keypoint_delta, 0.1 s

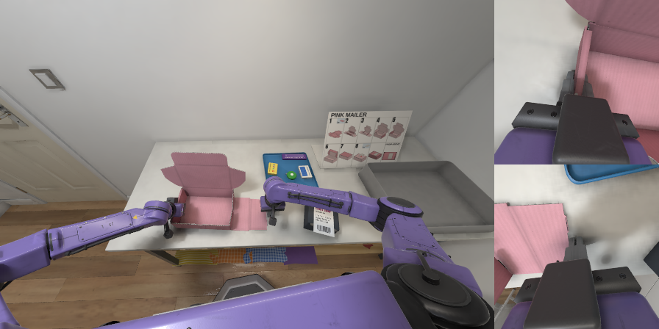R 101 715 304, 0 100 0, 100 0 6, 2. L -302 702 330, 1 86 52, 100 2 -5, 14. Base. Head -9 50. Camera 727, 0 77 64, 100 0 0

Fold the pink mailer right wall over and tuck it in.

R494503499495500500504500501 L499506498493498505503498505 B500500500
